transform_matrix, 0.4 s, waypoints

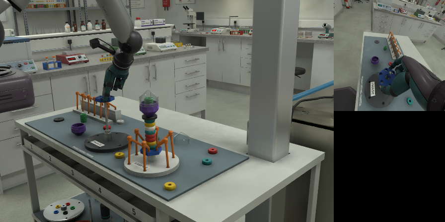R 447 69 187, -32 15 -94, 51 86 -3, 36, tips 15 13 124, 15 81 126, 6 45 62, -10 42 56, -22 41 51. Base. Camera -201 -950 486, 65 70 -29, 73 -68 -3
matrix: -0.798 0.511 -0.318 0.447 0.489 0.859 0.153 0.069 0.352 -0.033 -0.936 0.187; gripper: 0.036; thumb: 0.015 0.013 0.124; index: 0.015 0.081 0.126; middle: 0.006 0.045 0.062; ring: -0.010 0.042 0.056; little: -0.022 0.041 0.051
base: 0.000 0.000 0.000

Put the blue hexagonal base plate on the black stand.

matrix: -0.800 0.512 -0.312 0.447 0.489 0.858 0.155 0.069 0.348 -0.029 -0.937 0.092; gripper: 0.021; thumb: 0.016 0.025 0.123; index: 0.015 0.070 0.125; ring: -0.011 0.043 0.056; little: -0.021 0.040 0.052
